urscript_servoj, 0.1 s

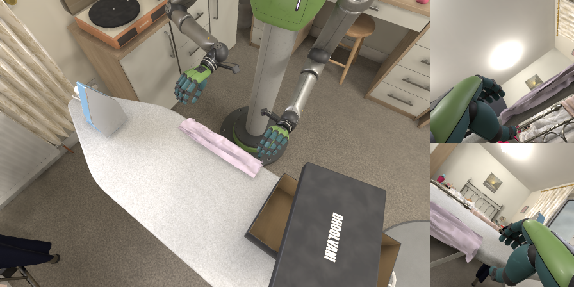R joints 19 41 -63 123 -45 -74 85, 498 -152 916, 70 -8 -71, 71 -8 70, 51, tips 15 14 124, 21 80 125, 4 81 125, -13 81 122, -28 83 109. L joints -11 -6 3 92 -19 33 15, 539 170 877, 97 -10 -24, -24 2 -97, 60, tips 15 -10 125, 21 -84 126, 4 -85 125, -13 -85 121, -28 -87 109. Camera 900 217 1588, -39 -25 -89, -51 86 -2
servoj([0.3302, 0.7217, -1.0988, 2.1480, -0.7929, -1.2991, 1.4829]) # right
rq_move(119) # right
set_thumb([0.015, 0.014, 0.124]) # right
set_index([0.021, 0.080, 0.125]) # right
set_middle([0.004, 0.081, 0.125]) # right
set_ring([-0.013, 0.081, 0.122]) # right
set_little([-0.028, 0.083, 0.109]) # right
servoj([-0.1847, -0.0976, 0.0447, 1.5990, -0.3280, 0.5846, 0.2649]) # left
rq_move(96) # left
set_thumb([0.015, -0.010, 0.125]) # left
set_index([0.021, -0.084, 0.126]) # left
set_middle([0.004, -0.085, 0.125]) # left
set_ring([-0.013, -0.085, 0.121]) # left
set_little([-0.028, -0.087, 0.109]) # left

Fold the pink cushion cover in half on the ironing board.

rq_move(118) # right
set_thumb([0.015, 0.013, 0.124]) # right
set_index([0.021, 0.081, 0.126]) # right
set_little([-0.028, 0.083, 0.110]) # right
servoj([-0.1185, -0.0794, 0.0088, 1.5421, -0.2539, 0.5619, 0.1957]) # left
rq_move(95) # left
set_thumb([0.015, -0.009, 0.125]) # left
set_ring([-0.013, -0.086, 0.121]) # left
